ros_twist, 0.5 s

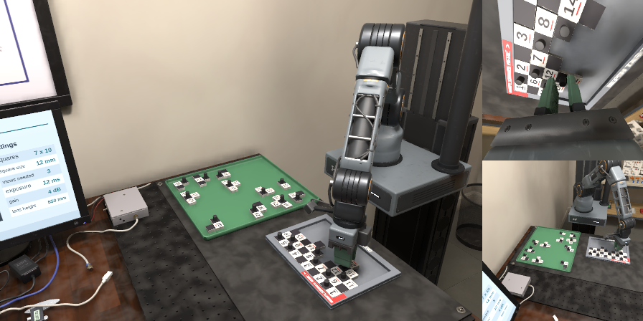R 421 283 826, 0 -1 -100, -86 -50 1, 19. Base. Camera 936 817 1441, -39 -80 -45, -89 46 -4

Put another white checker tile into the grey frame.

twist: {linear: {x: 0.012, y: -0.087, z: 0.050}, angular: {x: 0.00, y: 0.00, z: -0.22}}
gripper: {position: 0.025}
cmd_vel: {linear: {x: 0.000, y: 0.000}, angular: {z: 0.000}}
